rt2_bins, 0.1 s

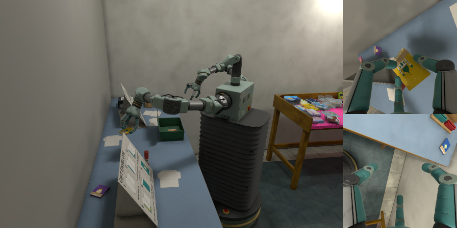R 503 -230 154, 44 0 -90, 45 -87 22, 107, tips 0 -62 147, 53 31 147, -53 31 147. L 455 635 198, 8 61 -79, 77 -54 -34, 49, tips 0 42 145, 14 -8 139, -33 -24 146. Base. Camera -569 1613 896, 52 -75 -40, -82 -57 0

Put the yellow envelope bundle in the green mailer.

0 128 128 128 128 128 128 63 128 128 128 128 128 128 128 128 128 126 111 142 126 130 112 194 128 128 128 128 128 128 128 128 128 128 128 128
